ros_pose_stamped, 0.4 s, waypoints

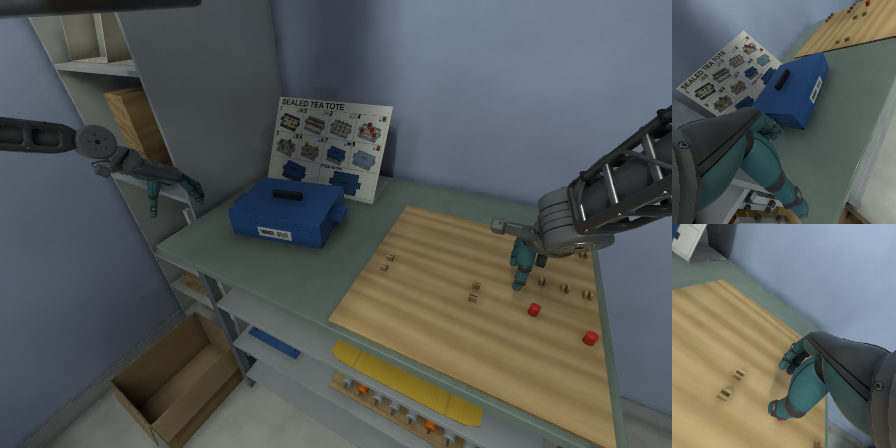R 252 -564 92, 0 1 -100, 97 -24 0, 51, tips 15 14 125, 24 80 126, 7 80 125, -10 41 66. L 303 246 114, 0 0 -100, -71 71 0, 96, tips 15 12 123, 21 -106 124, 4 -106 125, -13 -107 122. Base. Camera -242 -350 532, 77 23 -59, 26 -97 -5
right_pose: {position: {x: 0.2519, y: -0.5641, z: 0.0922}, orientation: {x: -0.786, y: -0.618, z: -0.002, w: 0.003}}
right_gripper: {position: 0.0506}
right_thumb: {thumb_x: 0.0148, thumb_y: 0.0139, thumb_z: 0.1246}
right_index: {index_x: 0.0237, index_y: 0.0795, index_z: 0.1256}
right_middle: {middle_x: 0.0066, middle_y: 0.0796, middle_z: 0.1254}
right_ring: {ring_x: -0.0101, ring_y: 0.0405, ring_z: 0.0657}
left_pose: {position: {x: 0.3029, y: 0.2460, z: 0.1138}, orientation: {x: -0.383, y: 0.924, z: 0.001, w: 0.000}}
left_gripper: {position: 0.0960}
left_thumb: {thumb_x: 0.0151, thumb_y: 0.0120, thumb_z: 0.1231}
left_index: {index_x: 0.0211, index_y: -0.1057, index_z: 0.1242}
left_middle: {middle_x: 0.0040, middle_y: -0.1062, middle_z: 0.1253}
left_ring: {ring_x: -0.0125, ring_y: -0.1069, ring_z: 0.1215}
base: {forward: 0.0000, left: 0.0000, turn_left: 0.000}

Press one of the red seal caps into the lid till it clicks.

right_pose: {position: {x: 0.2313, y: -0.6083, z: 0.0651}, orientation: {x: -0.790, y: -0.613, z: 0.000, w: 0.002}}
right_gripper: {position: 0.0517}
right_thumb: {thumb_x: 0.0149, thumb_y: 0.0136, thumb_z: 0.1246}
right_index: {index_x: 0.0237, index_y: 0.0797, index_z: 0.1256}
right_middle: {middle_x: 0.0065, middle_y: 0.0793, middle_z: 0.1254}
right_ring: {ring_x: -0.0101, ring_y: 0.0402, ring_z: 0.0655}
left_pose: {position: {x: 0.3029, y: 0.2461, z: 0.1138}, orientation: {x: -0.383, y: 0.924, z: 0.001, w: 0.000}}
